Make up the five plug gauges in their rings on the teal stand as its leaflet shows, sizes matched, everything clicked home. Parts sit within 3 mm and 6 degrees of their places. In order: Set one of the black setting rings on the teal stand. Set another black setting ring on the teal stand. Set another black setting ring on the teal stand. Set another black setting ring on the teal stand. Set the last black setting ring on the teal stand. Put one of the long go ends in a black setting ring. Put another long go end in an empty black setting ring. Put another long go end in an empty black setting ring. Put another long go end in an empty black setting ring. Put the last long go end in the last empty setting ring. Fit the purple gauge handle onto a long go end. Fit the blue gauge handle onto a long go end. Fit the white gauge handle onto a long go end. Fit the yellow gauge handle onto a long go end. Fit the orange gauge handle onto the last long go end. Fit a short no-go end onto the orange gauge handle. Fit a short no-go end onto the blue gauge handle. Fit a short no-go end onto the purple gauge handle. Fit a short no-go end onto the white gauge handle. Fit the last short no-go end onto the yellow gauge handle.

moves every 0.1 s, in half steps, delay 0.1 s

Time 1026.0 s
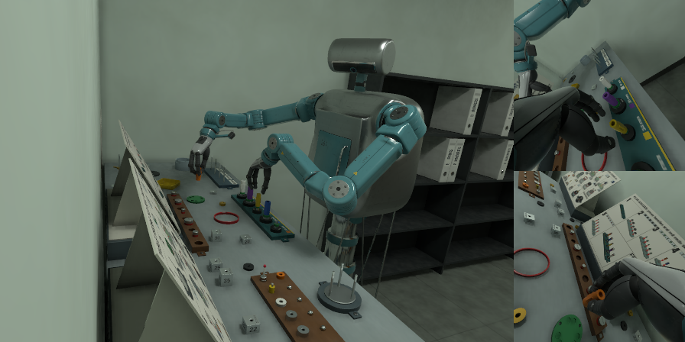C515 R457593571499600500454500411011t514532624i525556626m506559625e506549652 L513599553499600500563500422042t515482624i524426625m506426625e570577483

R605480492499476498500 L471478414500492500500
R605486480499476498500 L467486408500490500500
R601490469501476497500 L466492406500490500500
R597494455501476497500e491504485 L468494405500490500500
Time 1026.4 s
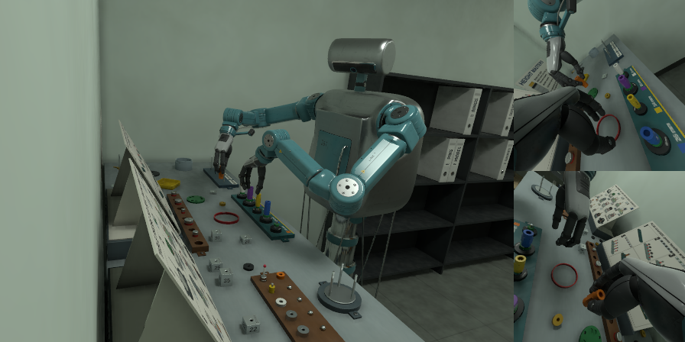C515 R480589569499600500470500405011t514532624i525556626m506559625e510547659 L506595535500600500568500426042t515482624i524425625m506425625e572573474

R592496444501476497500 L467498403500490500500
R583498433499476498500 L467500403500490500500
R575500424499476498500 L467500408500490500500
R564500417500476500500 L470500415500492500500
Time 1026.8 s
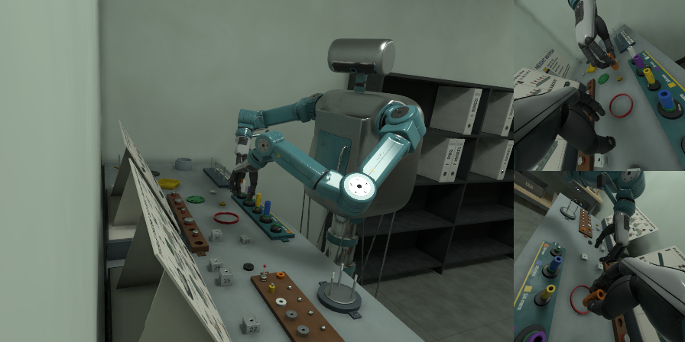C515 R498589556500600500487500401011t514532624i525556626m506559625e507550653 L499594514500600500573500432042t515482624i524425625m506425625e575569465

R556498412500476500500 L475500428500494500500
R551498406499478498500t505518495 L483500449
R543500406499480498500 L490500469
R533500412500486500500 L495500484
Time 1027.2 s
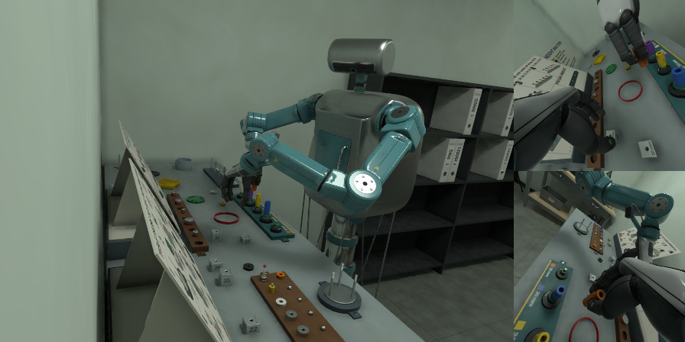C515 R510588537501600500504500400010t516533624i525556625m506559625e502555634 L495594500500600501575500434042t515482624i524425625m506425625e576566461

R526500423500492500500t500516494 L497500495
R517498443
R510500466
R502500485498500501500
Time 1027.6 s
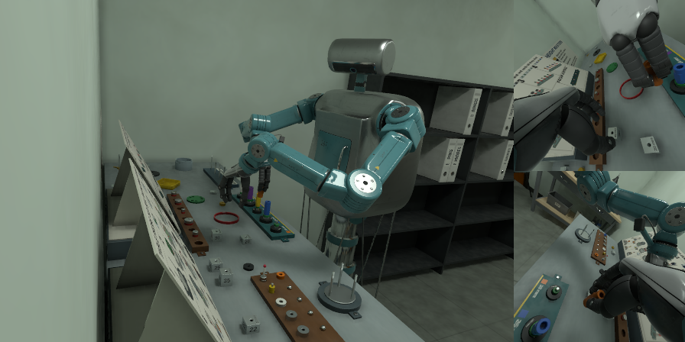C515 R515588522501600501509501400009t518533624i525555625m506559625e501556616 L494594499500600500575500434042t515482624i524425625m506425625e576565461

hold
R500500500t498516495m500492497
hold
B501499500
